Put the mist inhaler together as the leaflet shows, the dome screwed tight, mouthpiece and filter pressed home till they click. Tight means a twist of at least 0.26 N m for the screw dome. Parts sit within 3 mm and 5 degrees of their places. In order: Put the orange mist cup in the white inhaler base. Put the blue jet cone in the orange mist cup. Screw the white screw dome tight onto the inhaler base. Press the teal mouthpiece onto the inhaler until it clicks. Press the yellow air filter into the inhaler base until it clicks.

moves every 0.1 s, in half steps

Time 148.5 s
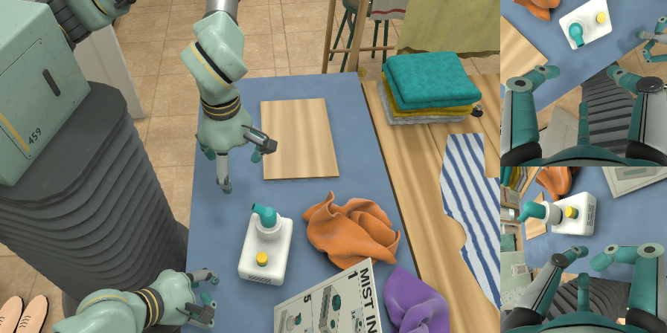C553 R475680317554567551451574454009t500500647i516509608m484509608e397607245 L486640357500600500488500401080t500548647i542476646m458476646e483572427

hold
hold
hold
hold
hold
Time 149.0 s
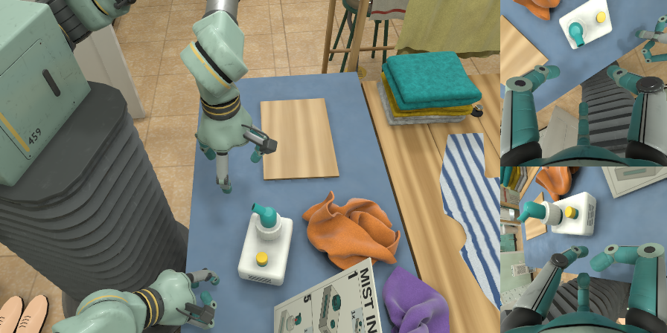C553 R475680317554567551451574454009t500500647i516509608m484509608e397607245 L486640357500600500488500401080t500548647i542476646m458476646e483572427

hold
hold
hold
hold
hold
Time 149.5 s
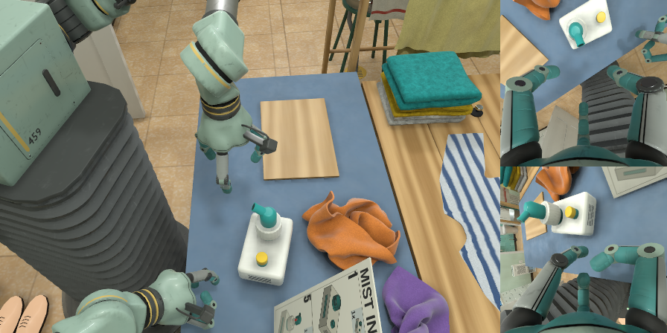C553 R475680317554567551451574454009t500500647i516509608m484509608e397607245 L486640357500600500488500401080t500548647i542476646m458476646e483572427

done
